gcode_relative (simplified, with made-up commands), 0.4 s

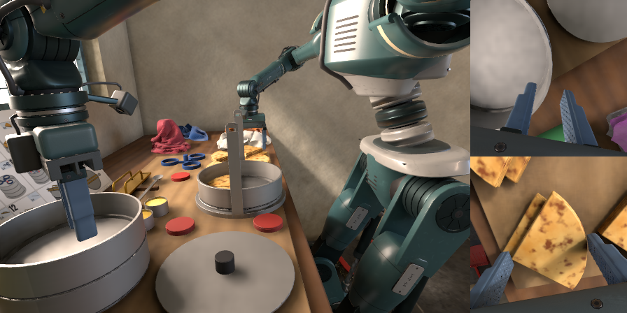R 336 -312 55, 0 0 -100, 100 1 0, 87. L 540 396 152, 0 0 -100, -70 71 -1, 30. Base. Camera 333 678 306, 6 -96 -28, -100 -5 -6

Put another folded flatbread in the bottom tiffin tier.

T1 G91 G1 X40.9 Y31.8 Z24.3 A0.0 B-0.4 C10.9 S77.1
